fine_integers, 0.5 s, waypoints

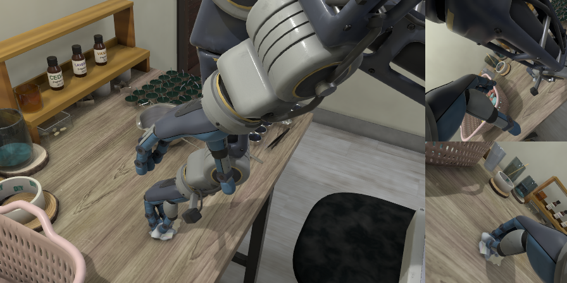R 687 -131 14, 0 10 -99, 100 0 0, 0, tips 13 35 104, 18 46 106, 3 45 105, -10 40 102. L 569 -24 275, 0 0 -100, -100 0 0, 81, tips 13 10 103, 18 -89 104, 3 -89 105, -11 -90 102. Camera 394 295 584, 34 -73 -59, -89 -45 5
68654,-13145,1376,-21684,-21722,-1130,0,1325,3453,10370,1802,4597,10562,317,4500,10518,-1036,3976,10245,56889,-2374,27538,22202,-22203,-42,8060,1260,1028,10332,1775,-8898,10427,337,-8948,10526,-1056,-9014,10208

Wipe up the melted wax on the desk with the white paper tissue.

69388,-12890,1470,-21672,-21734,-1139,47,1423,4602,9947,1707,3645,10173,344,4165,10363,-1036,3968,10245,56891,-2385,27537,22206,-22207,-28,8060,1260,1028,10332,1775,-8898,10427,337,-8947,10526,-1056,-9014,10208
